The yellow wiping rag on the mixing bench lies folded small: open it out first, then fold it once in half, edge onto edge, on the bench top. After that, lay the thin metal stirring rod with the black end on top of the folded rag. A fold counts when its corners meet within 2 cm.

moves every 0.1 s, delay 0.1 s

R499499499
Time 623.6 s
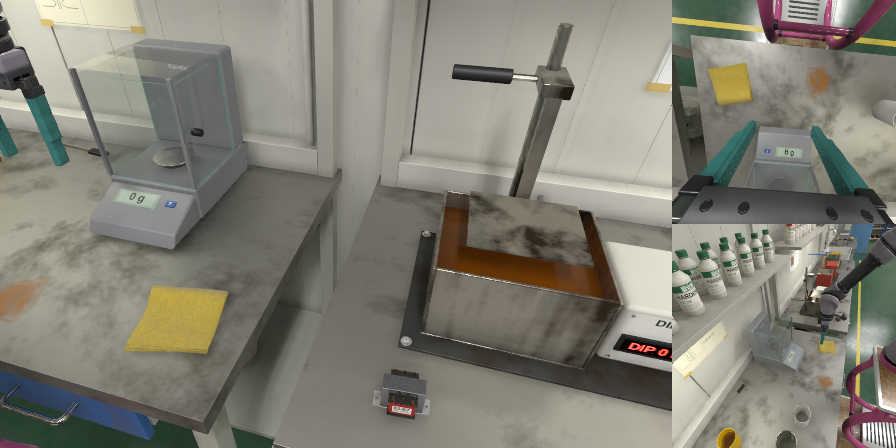C537 R394575388500600500404500528080e377438326

R502502497
R506508494500499500493
R512517488500498500500
R519525483500497500494
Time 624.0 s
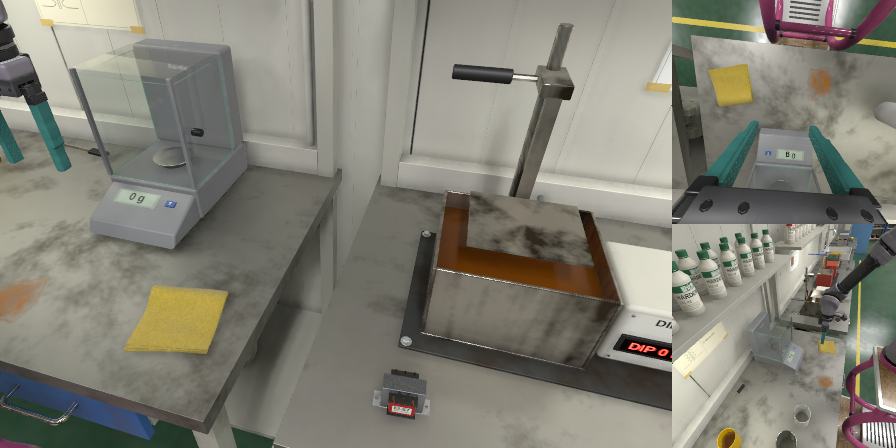C537 R397579386499600500404500527073e379439328

R523530479500497500500
R526533477500496500494
R526534476501496499500
R526534476501496499494
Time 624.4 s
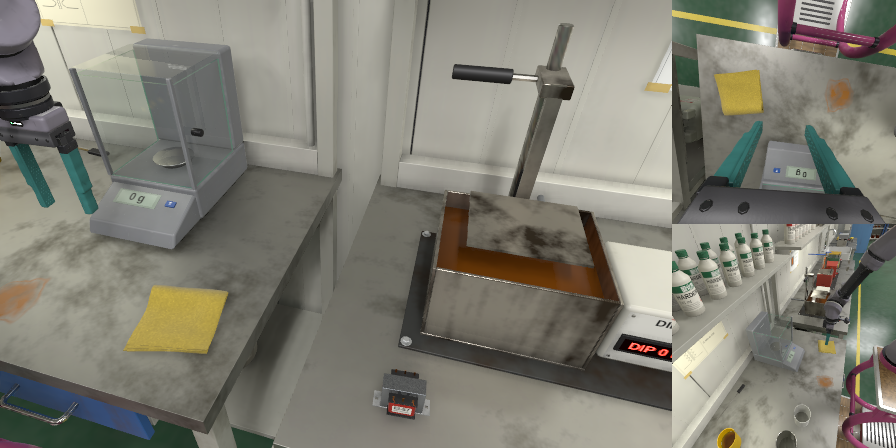C537 R408593376499600500402499521061e388444335

R526534476500496499500
R527535477500496500495
R526534477500496500500
R526534476500497499495
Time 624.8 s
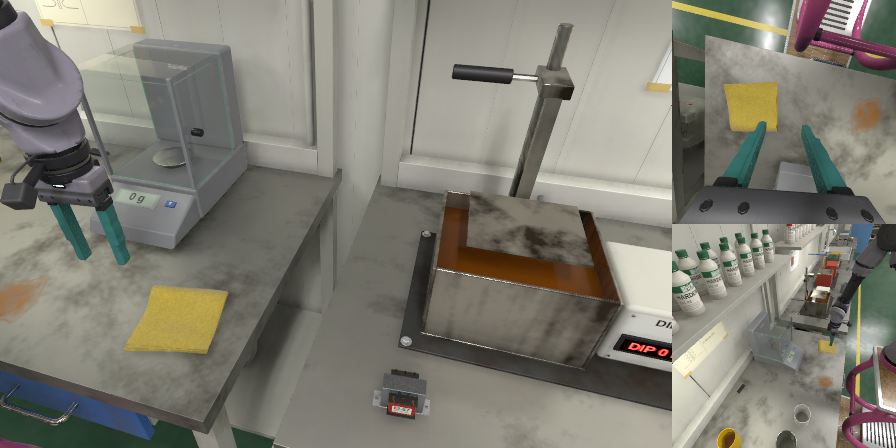C537 R420609366499600500401499515050e404452343

R525533477500497499500
R523531479500496500500
R518524484
R512516488501498499500
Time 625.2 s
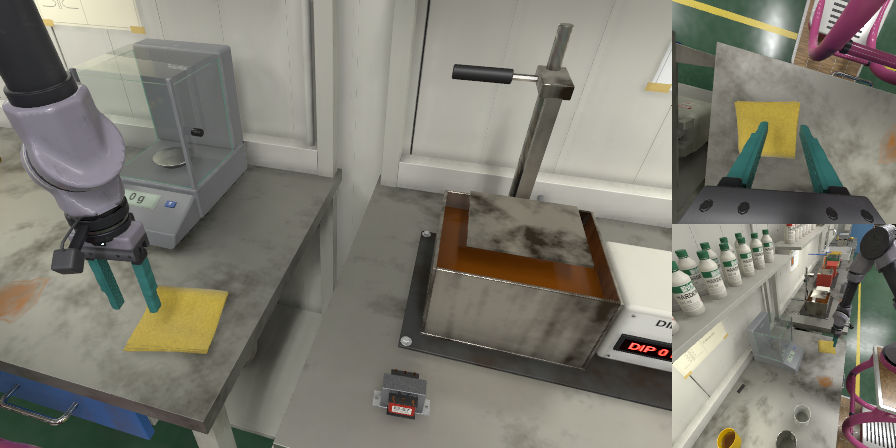C537 R430623357499600500401499511045e420463346

R506508493
hold
hold
hold
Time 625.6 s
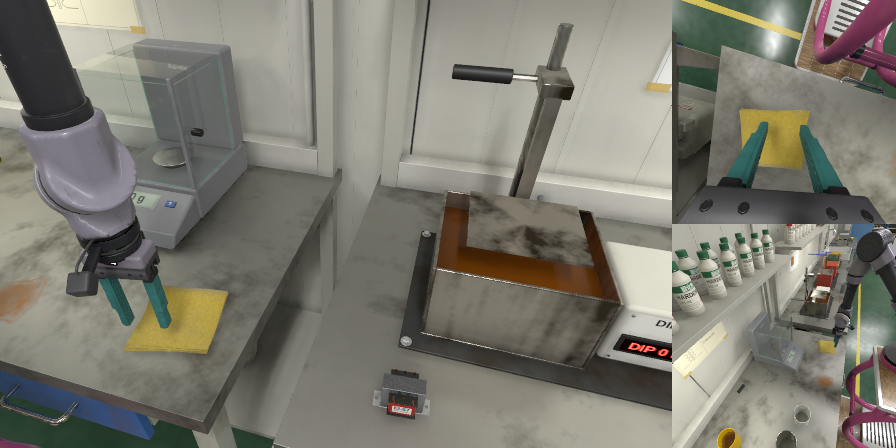C537 R431625356500600500400500510045e423465346

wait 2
R498498499
hold
R499498500
R499498500
hold
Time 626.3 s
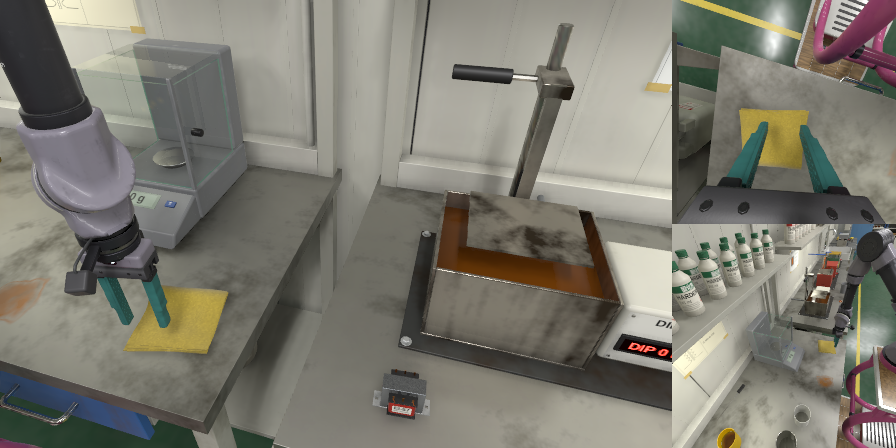C537 R431625356500600500400500510045e422465346

R499500499
R499506499
R499513500499500500500
R499519500
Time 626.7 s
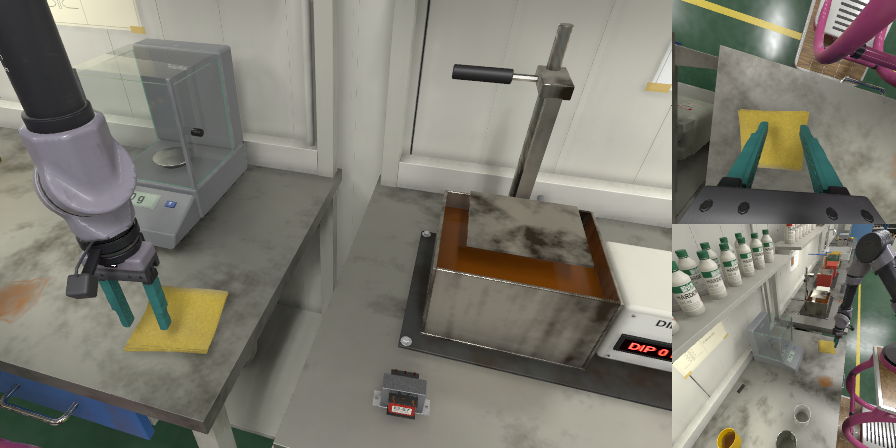C537 R431628356500600500400500510045e424467349

R500521499
R500516499
R499511500
R498508500
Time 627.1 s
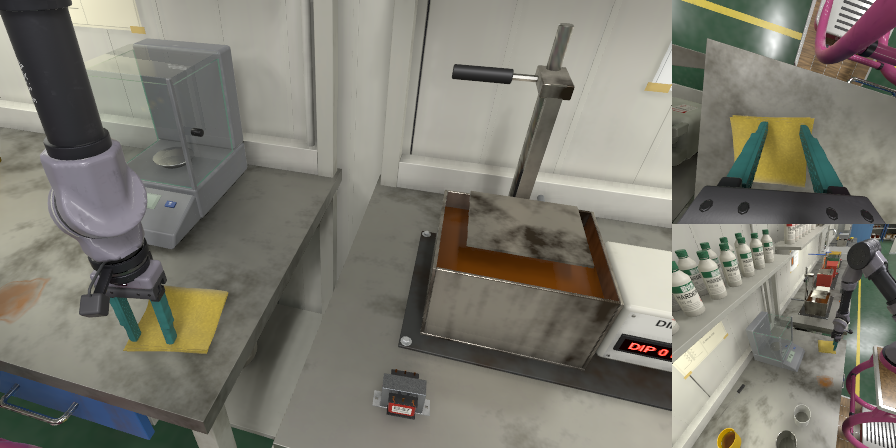C537 R431636356500600499400500510045e427475354

R499506499
R499503499
R499500500500500500497
hold
hold
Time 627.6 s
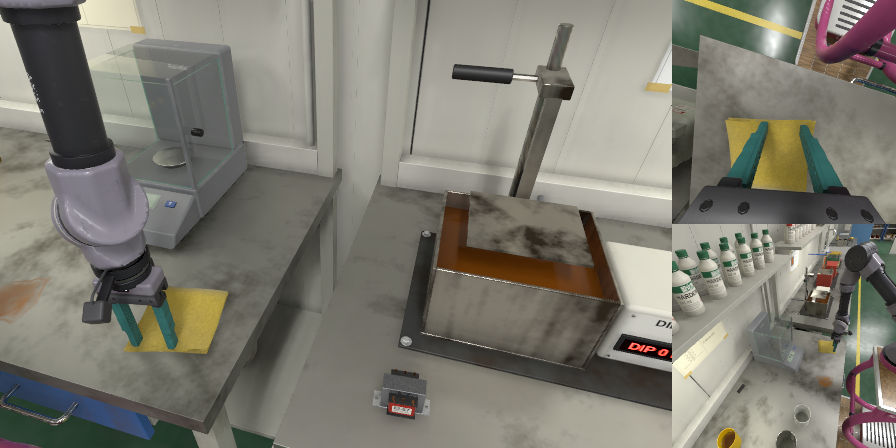C537 R431637356500600499400500510045e428477355

hold
hold
hold
hold
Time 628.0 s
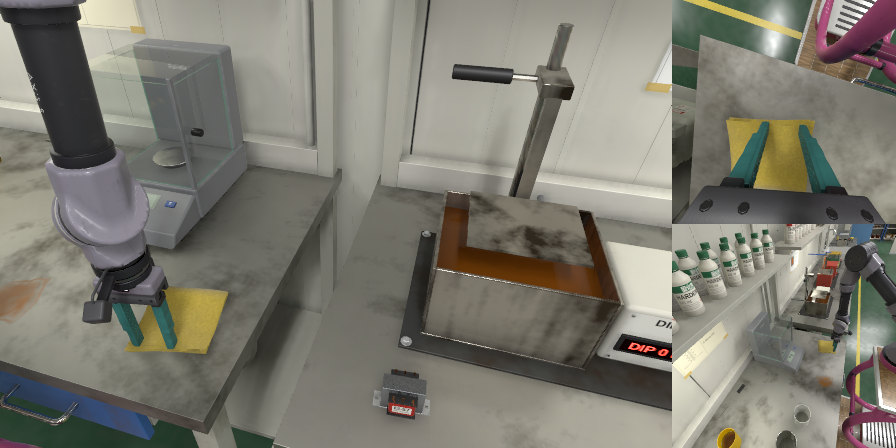C537 R431637356500600499400500510043e428477355

R499500500500500500490
R499500500500500500490
R499500499500500500490
R499501499500500500490
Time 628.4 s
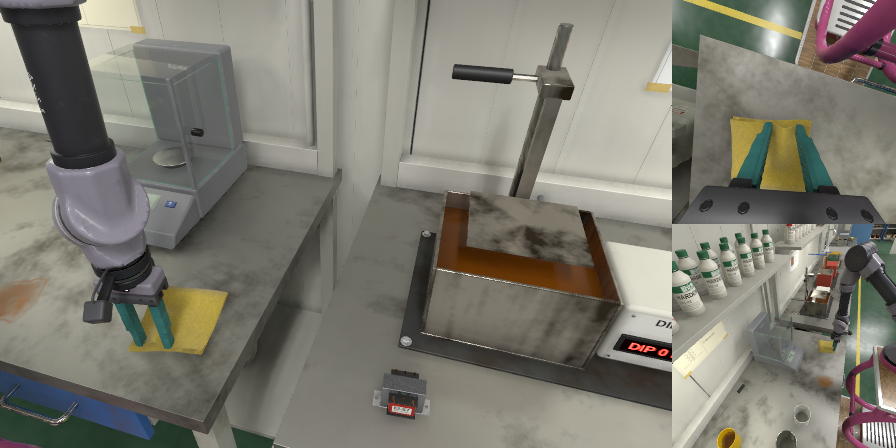C537 R431637356500600499400500510023e428477355

R499501500500500500490
R499500500500500500490
R499501499500500500490
hold
hold
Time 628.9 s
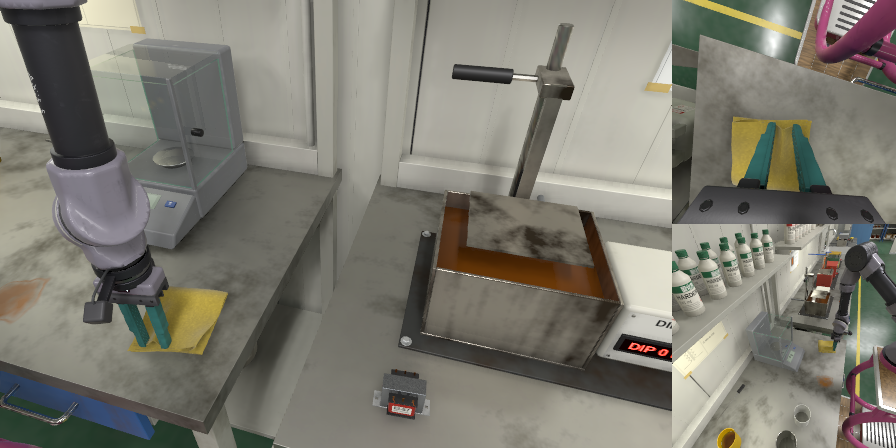C537 R431638356500600499400500510014e428477355

R499501500500500500493
R499501500500500500493
R499501500500500500495
hold
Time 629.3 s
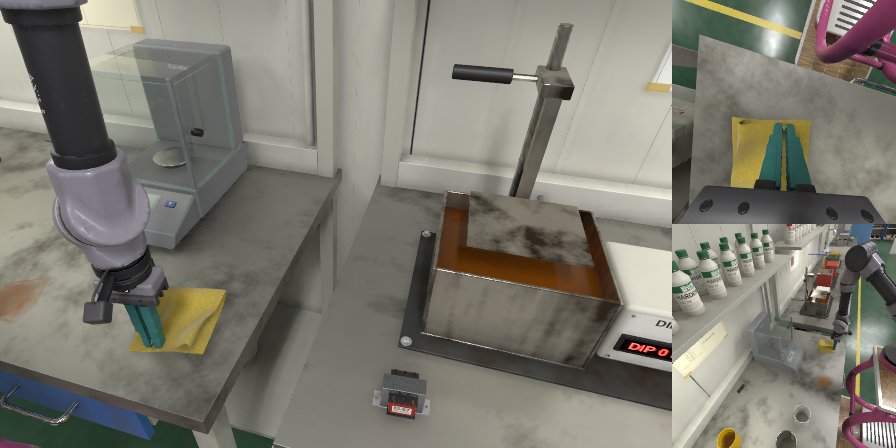C537 R431638356499600499400499510002e429477355

hold
hold
R499500500
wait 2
R501494500499500500500
R503487500497500500500
R505479499494500500500
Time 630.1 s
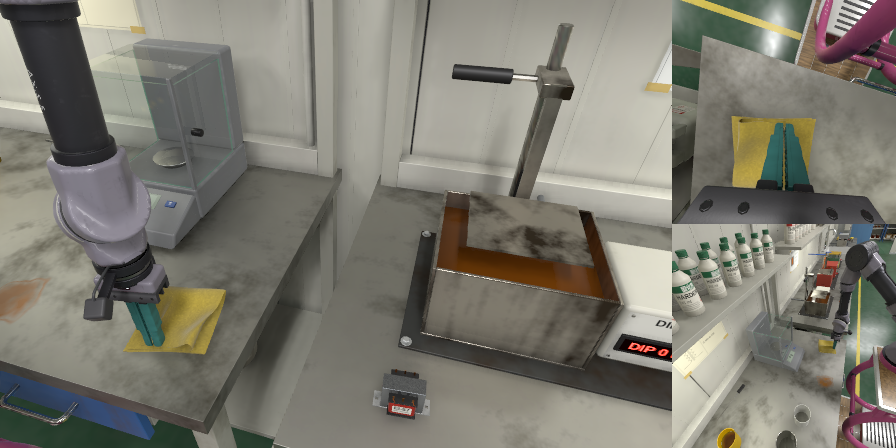C537 R432635356499600498400500510002e427474354

R507471499492500500500
R509462499489501501500
R511455500487501501500
R512451499486501501500
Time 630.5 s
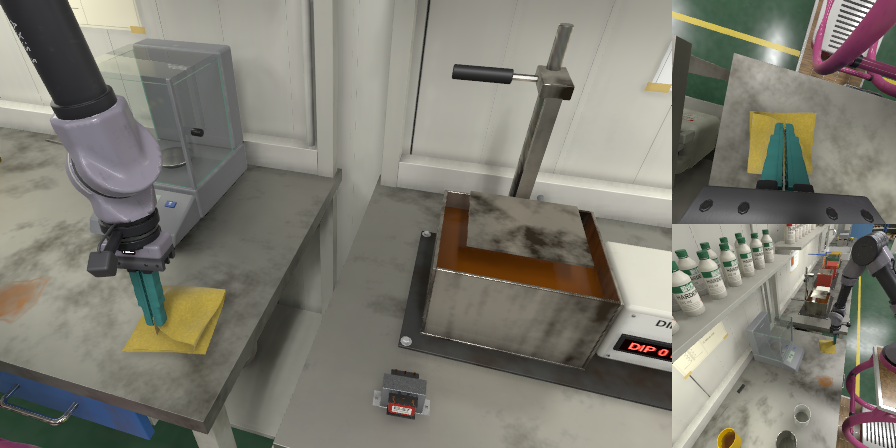C537 R436620356498598483401500511002e415464351

R513450499486501501500
R513449500486501501500
R514449500486502501500
R517451499486502501500
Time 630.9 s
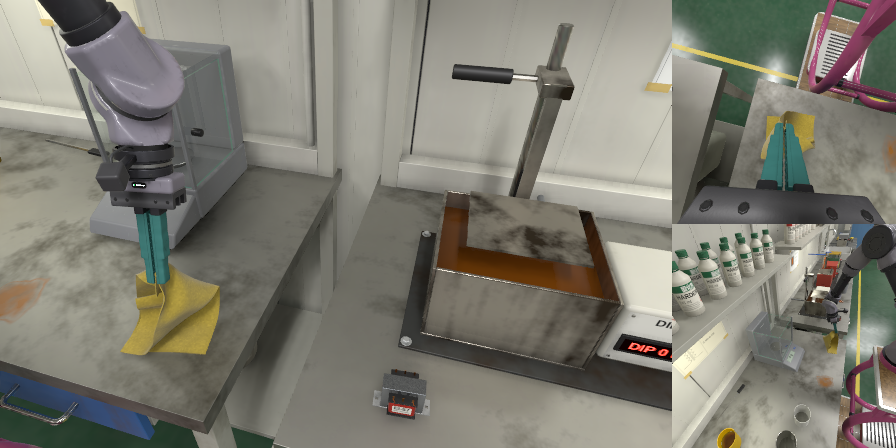C537 R442598356496593464401500513002e406456347

R520452499487502500500
R523453500489502500500
R526454500489502500500
R527455499489503499500
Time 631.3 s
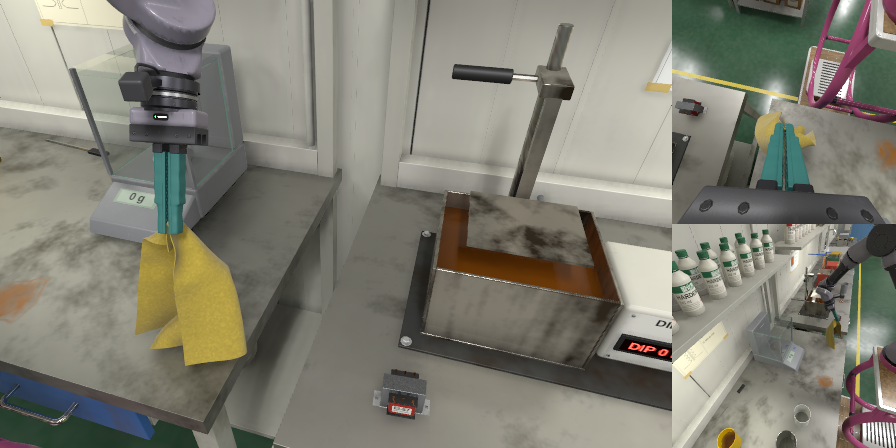C537 R453578356493586449401502515002e404454346

R526456499489503499500
R525458499490502499500
R525462500490502499500
R523470500492502499500
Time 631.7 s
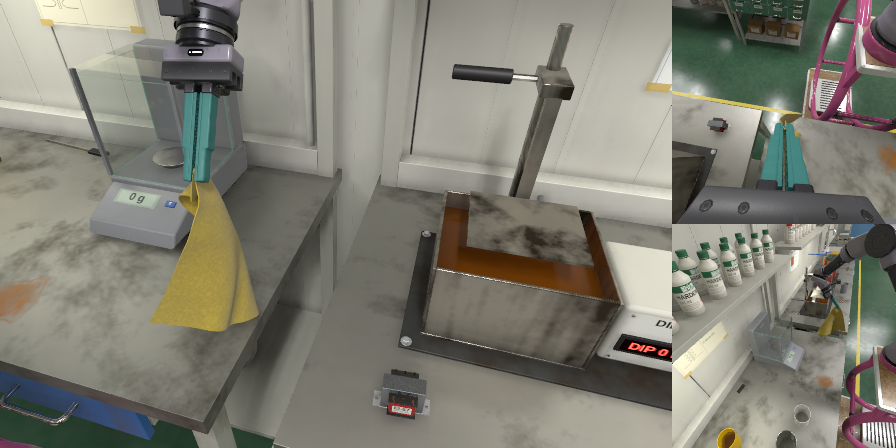C537 R464560356492578437402505519002e405455348

R522480500493502499500
R522487499494502498500
R521490499495502496500
R517493499497502496500
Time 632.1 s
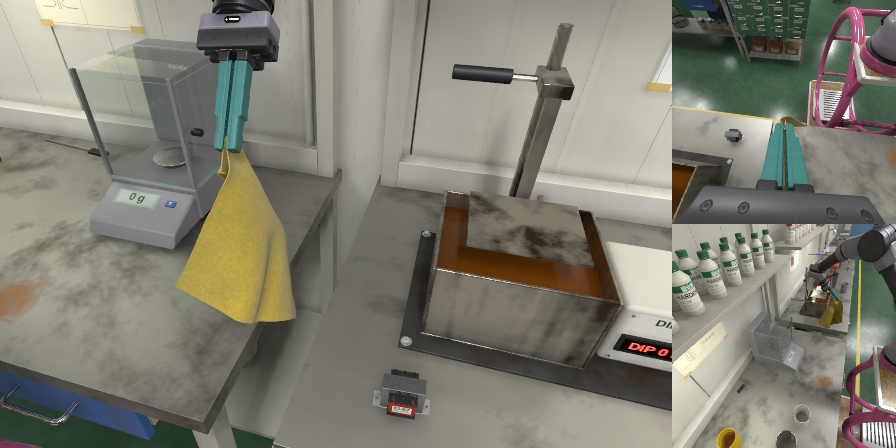C537 R474554356492572431403510521002e409460352

R512496500498501497500
R506498499
hold
hold
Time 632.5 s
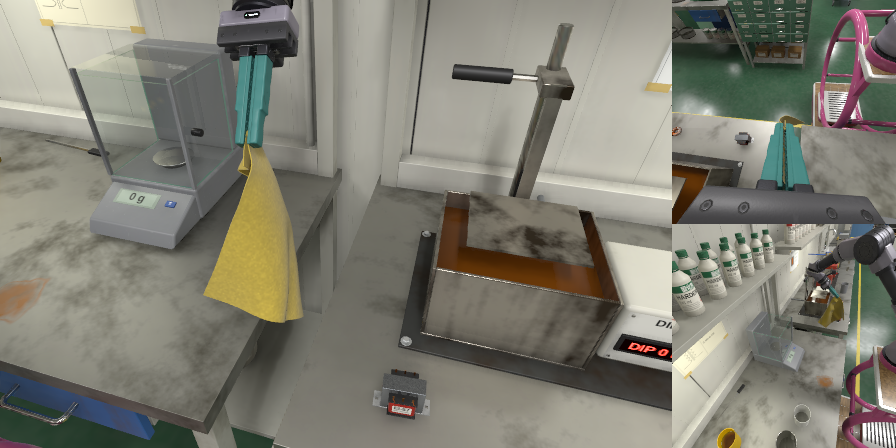C537 R478553356493571430403512522002e410462353

hold
R498507499500500499500
R498518499
R498529500500501497500
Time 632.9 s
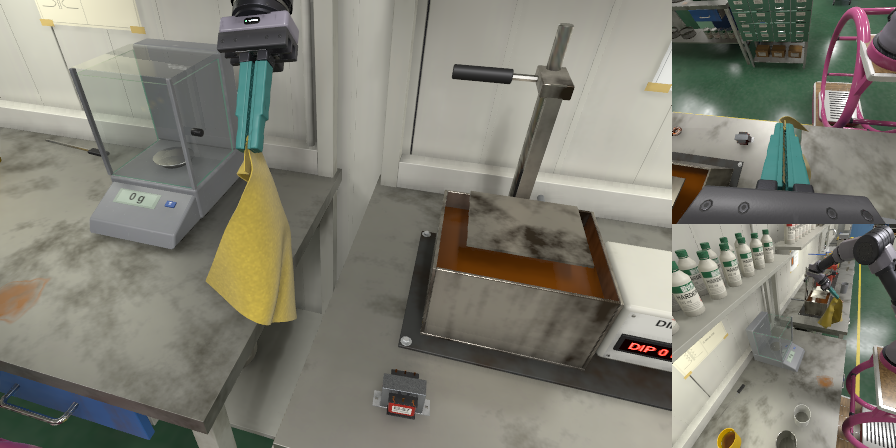C537 R477557356494571430403513522002e411463354

R499537500500501496500
R498540500500500496500
R498541499500500496500
R499541499501500496500
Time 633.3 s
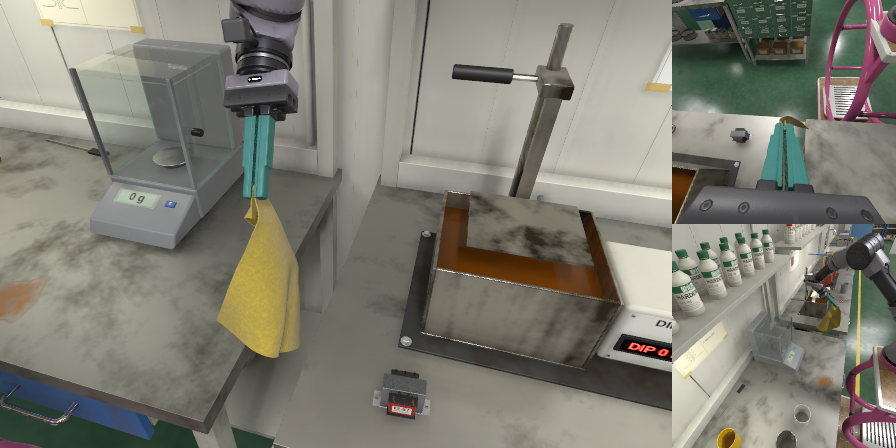C537 R477575356497570429404519523002e414470360

R499541499501500496500
R498541500501500496500
R498541500500500496500
R498541499500501496500
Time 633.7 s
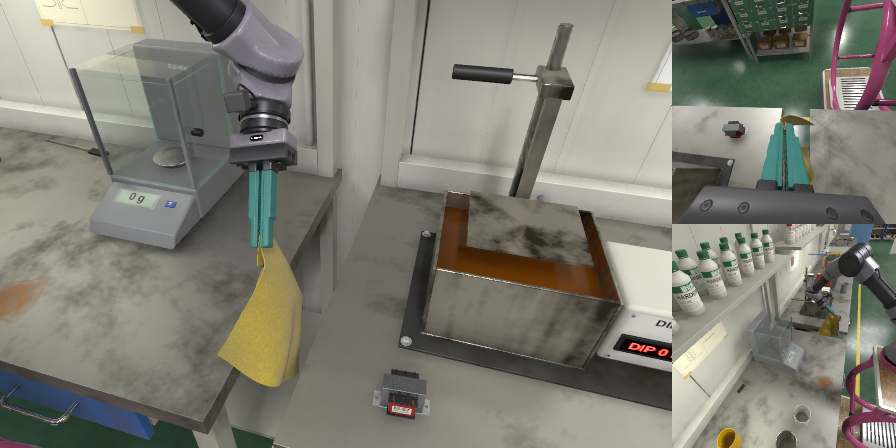C537 R477594356500570429406524523002e418480366

R498541500501501496500
R497541500501500496500
R494540500500500495500
R490536501500502492500
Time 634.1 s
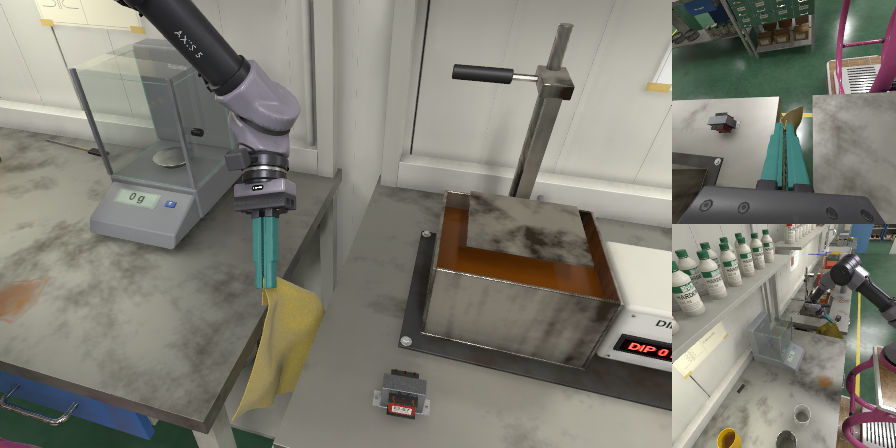C537 R476612356504570429407529524002e420491373

R486532502501505488500
R482529503501506485500
R479526503501507483500
R475522504501507483500
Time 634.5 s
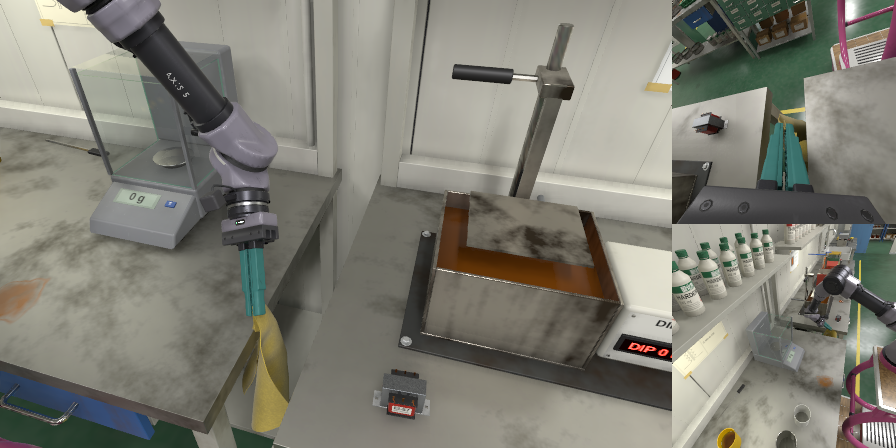C537 R469626358512569428418548532002e413500381

R474518505502507483500
R473513506504506483500
R473508506505505483500
R472504507506505483500
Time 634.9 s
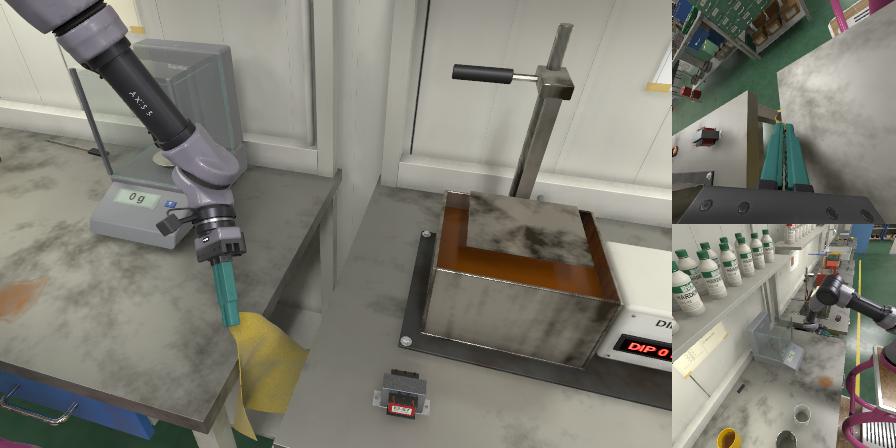C537 R458633360523567430436565541002e398505389

R471502507506505483500
R470501508506504483500
R470500508506504483500
R468500508505504486500
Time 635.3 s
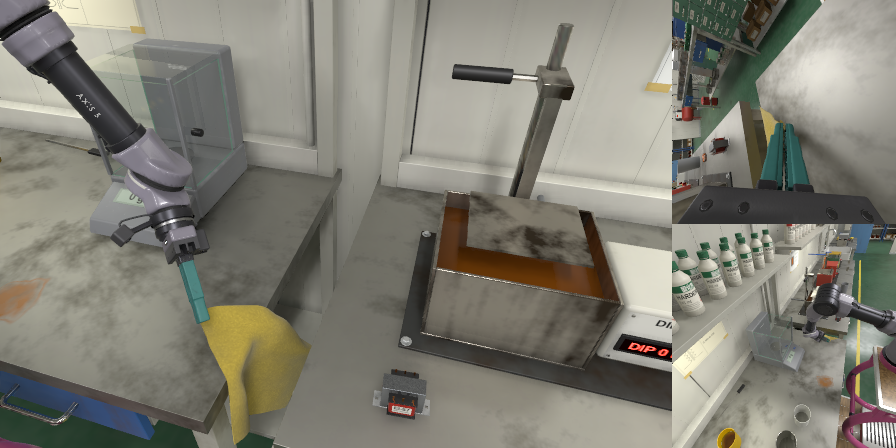C537 R445634364536566434457575551002e377507394

R466500508504503490500
R463500510
R460499510
R458499510500501500500
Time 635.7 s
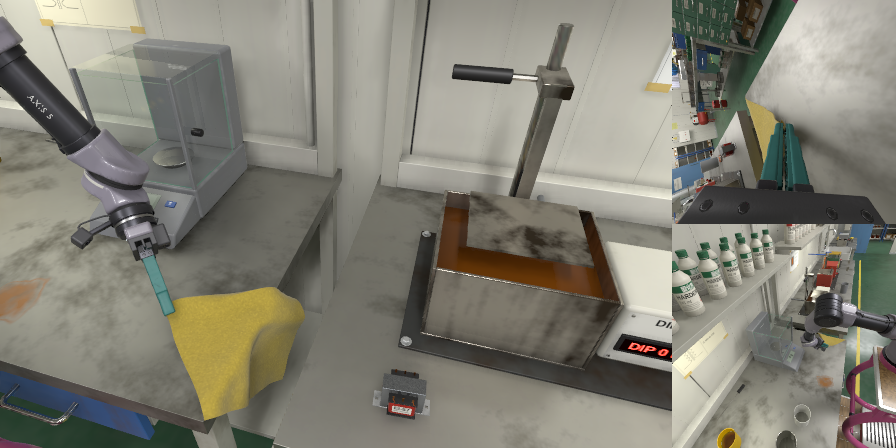C537 R430634369540565435466576555002e361507395

R457500511
R458499511
R458499511
R459499511
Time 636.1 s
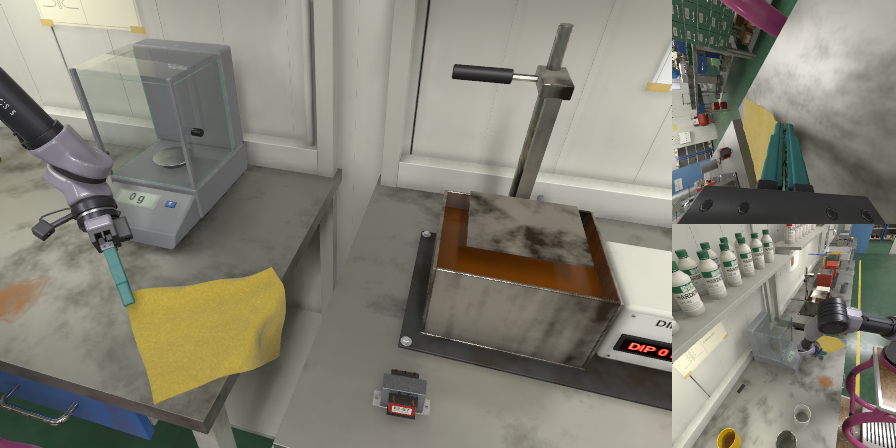C537 R411634374540565435466576555002e350506393

R459500510
R459500510
R461499510
R469499508
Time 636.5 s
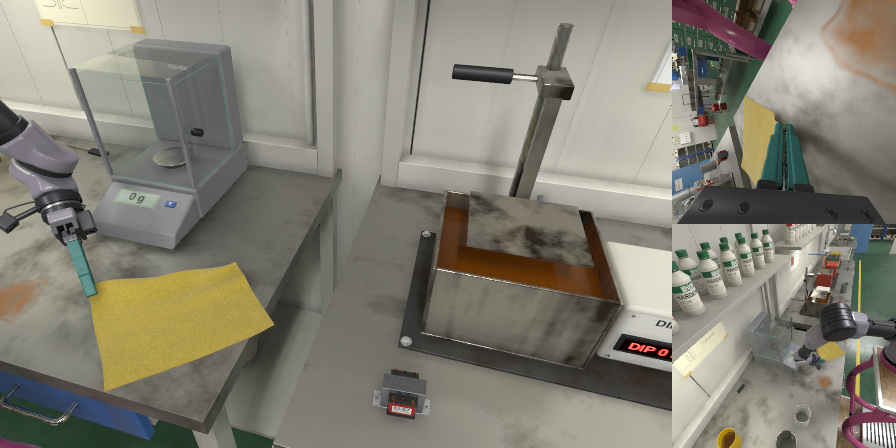C537 R394635379540565435466576555002e340505390

R479499505
R489500502
R496499500
hold
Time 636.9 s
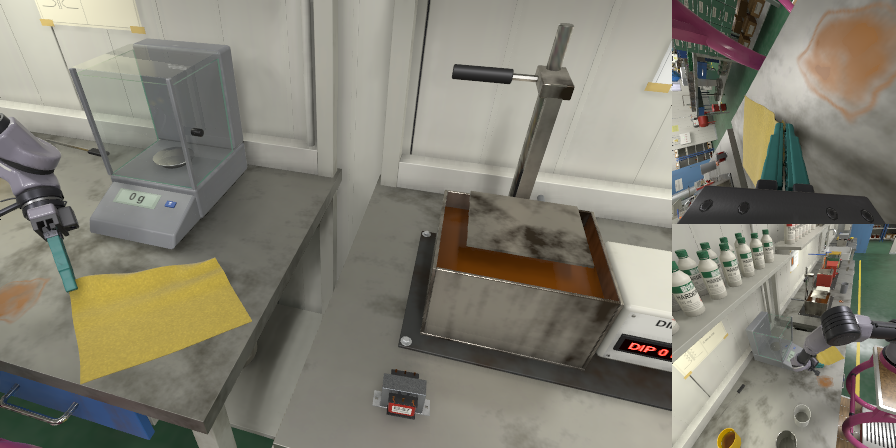C537 R388635381540564435466576555002e337505390

R500499499
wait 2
R501499499
hold
R501500498
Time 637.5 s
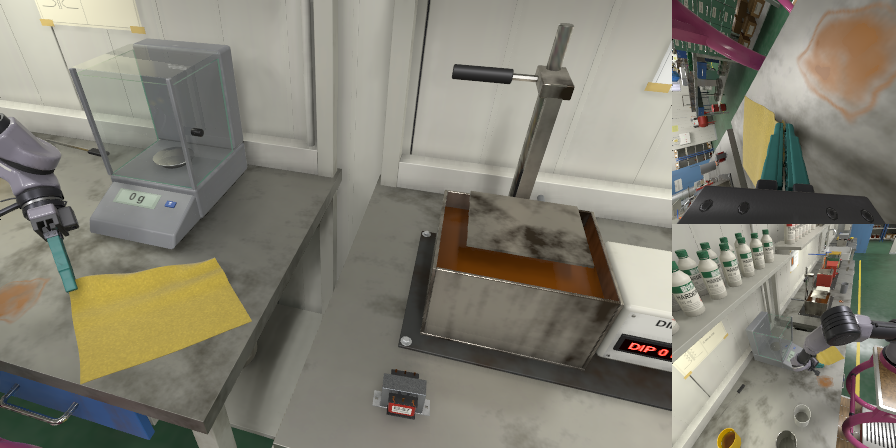C537 R388635380540565435466576555002e337505390

hold
R500499499
hold
R500499500500500499514
hold
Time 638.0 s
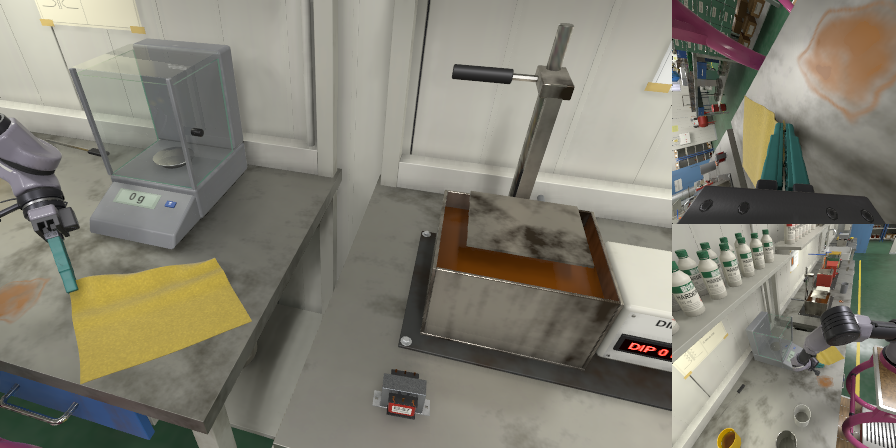C537 R388635380540564435466577555002e337506390

hold
hold
hold
hold
R495493505500500500504
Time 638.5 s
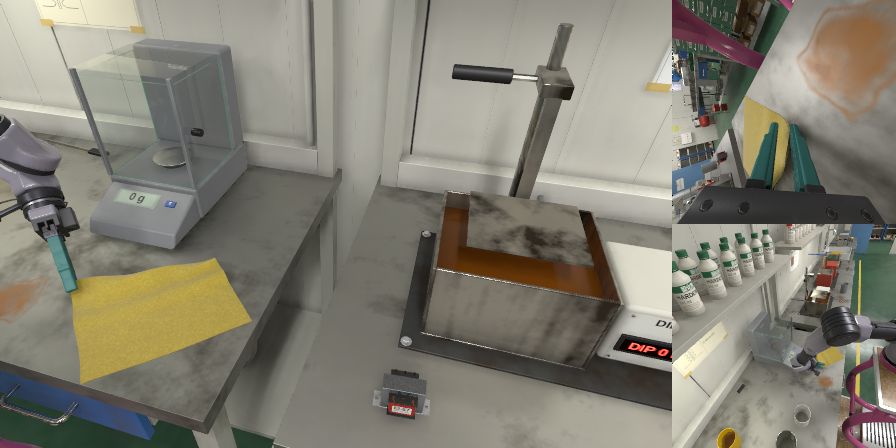C537 R388635380540564435467577555016e337506390

R492487510500499501514
R495483510501496504500
R502482507502492507509
R515483497504487513500
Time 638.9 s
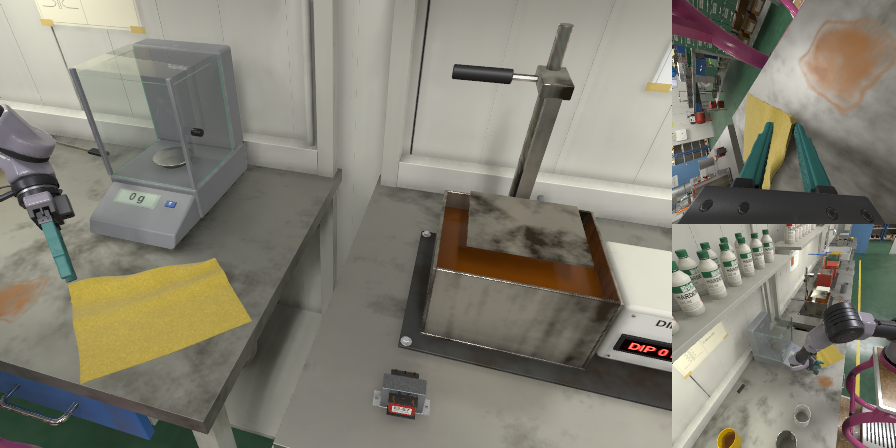C537 R387629385540567438459574553039e338499387

R526486487505483518510
R531486481505481520500
R531486481505480521509
R530487481506480521500
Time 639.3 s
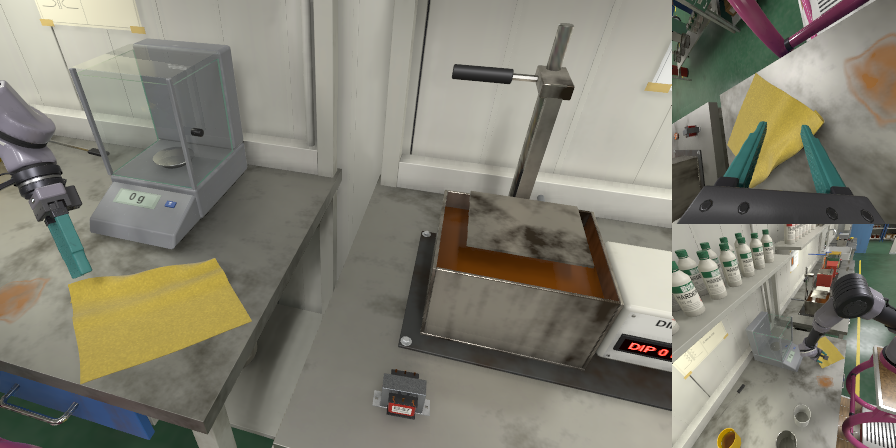C537 R399623378533583455426553542058e355480380

R530488480506480520506
R531491480506479519500
R531495480506477517500
R532500480507476514500
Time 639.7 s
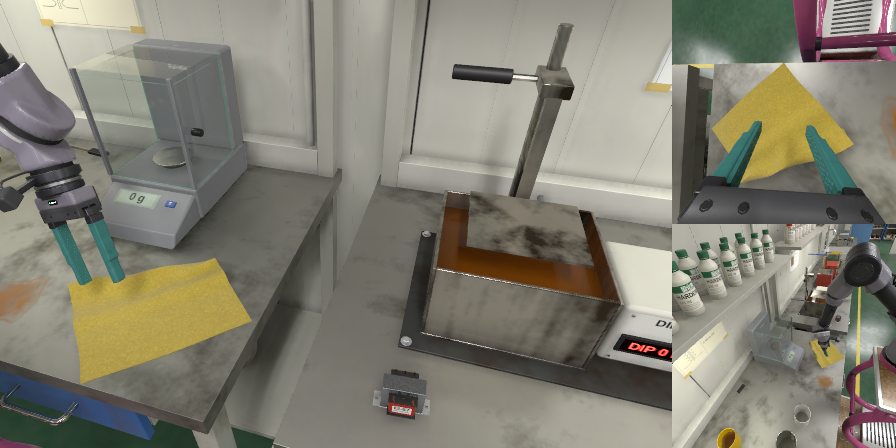C537 R413620370520594472405525518064e381466369

R532504481508475512500
R532506480508475511500
R532507480508475511500
R530506482508477510500
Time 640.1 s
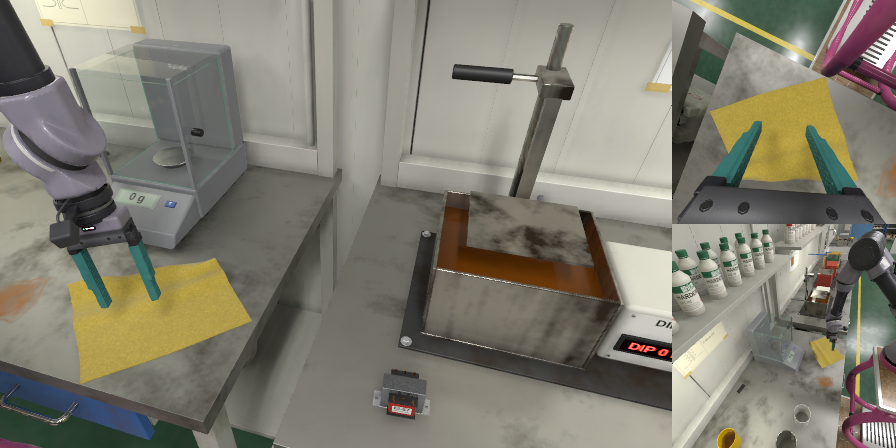C537 R427623361510599489402508482064e406464358

R527505483508479509500
R520504486506483507500
R514502489504489505500
R507500494502494503500
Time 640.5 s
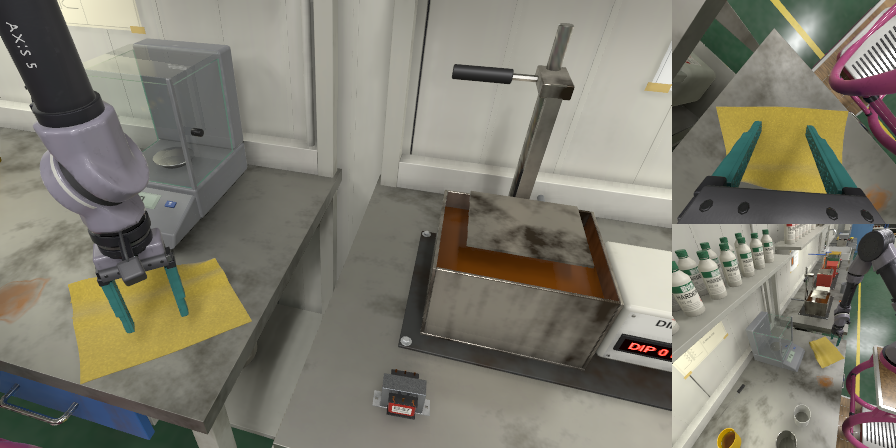C537 R437625355501600499409500458064e428465341

hold
hold
hold
hold
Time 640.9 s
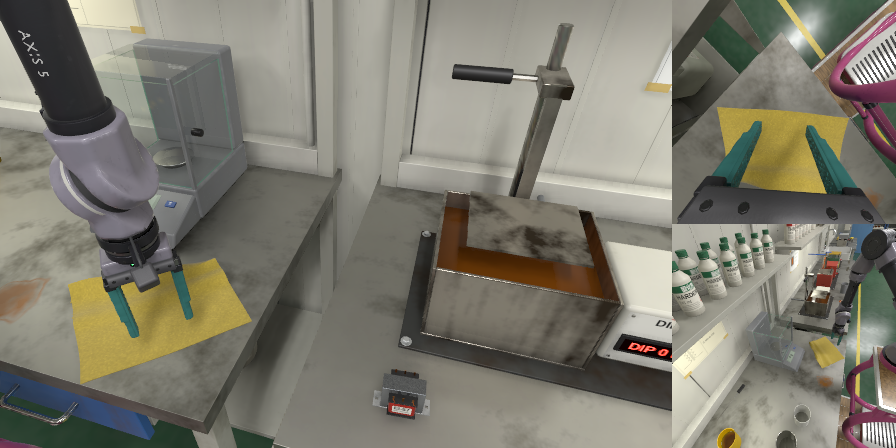C537 R438625355499600500410499456064e430465339

hold
R497499500
hold
hold
hold
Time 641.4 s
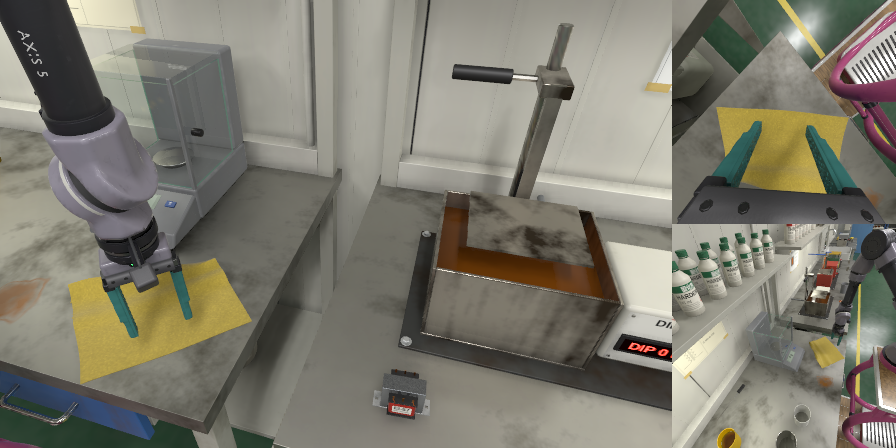C537 R437625355499600500410499456064e430465339

R499506500
R500513499
R501519499
R501521499500500499500
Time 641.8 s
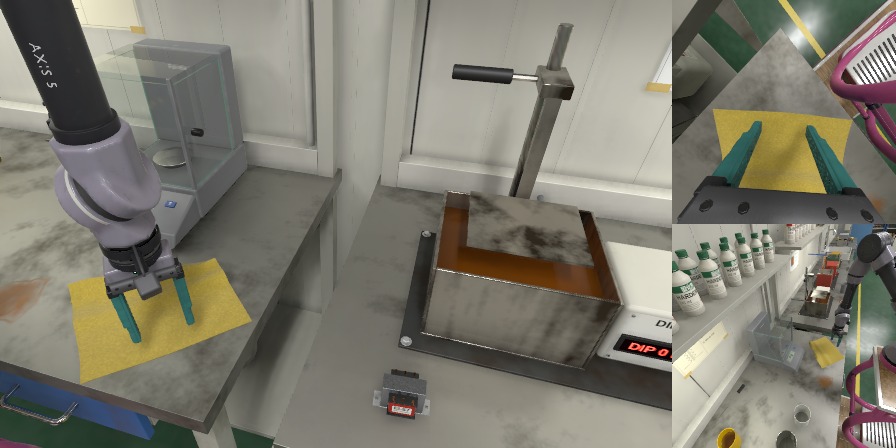C537 R438630355499600500410499456064e430470345

R500518499
R499512499
R500509499
R499507500
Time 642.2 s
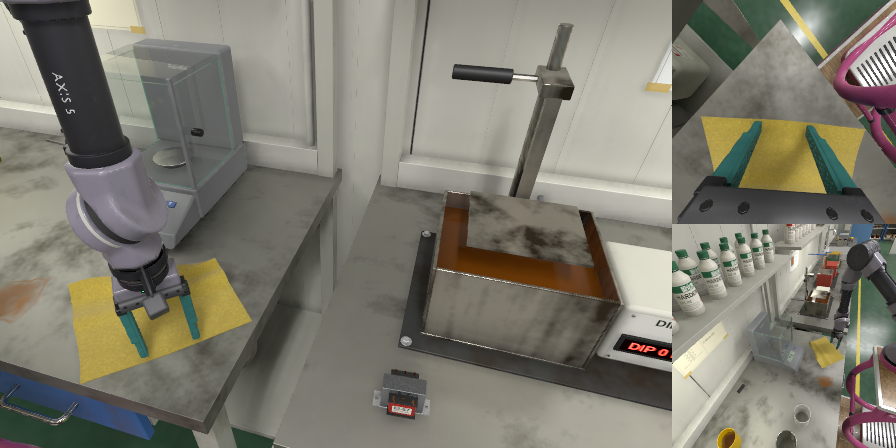C537 R438637355500600500410500456064e430477354

R499503500
hold
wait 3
R499500499500504500500
R499500499500509500500
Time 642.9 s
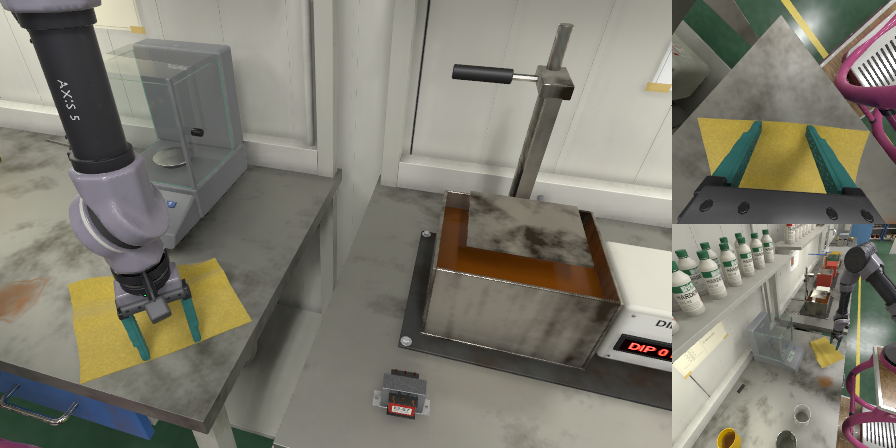C537 R438638355500600500410500457064e430478355

R499500500500511500500
R499501500500511500500
R500501500500511500500
R499500500500513500500
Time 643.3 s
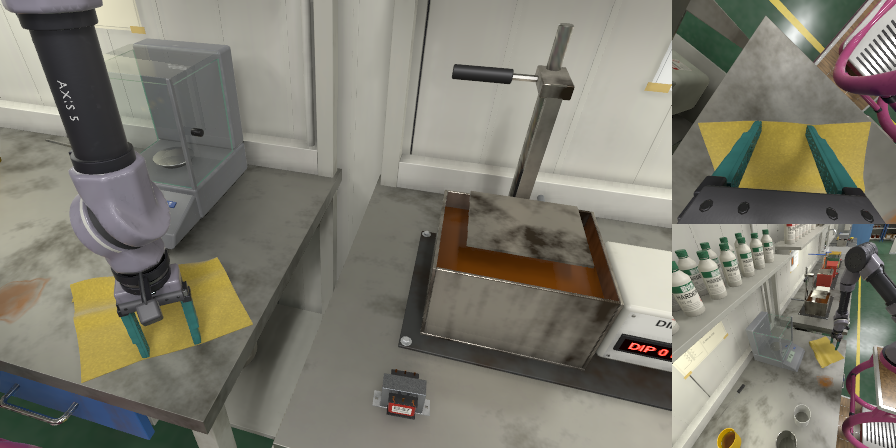C537 R438638355500600500404500472064e431478354

R499500500500516500500
R499501500500518500500
R499501500500519500500
R499501500500519500500
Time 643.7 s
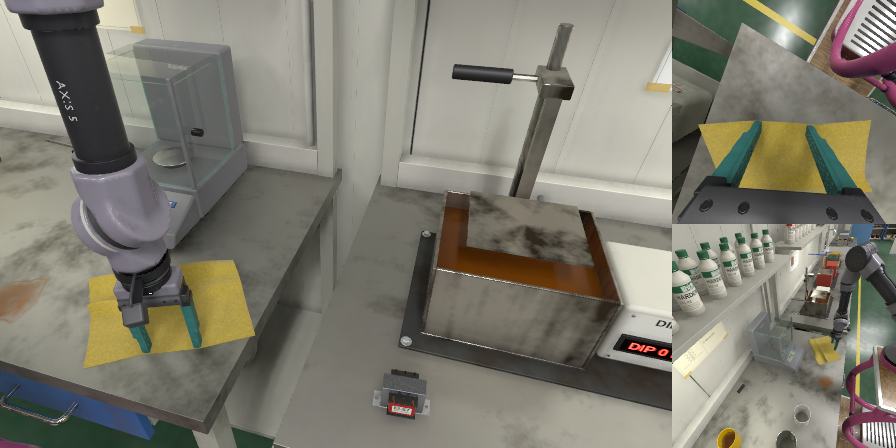C537 R438638355500600500400500495064e431478353

R499501500500518500500
R499500500500517500500
R499501500500517500500
R500501499500517499500
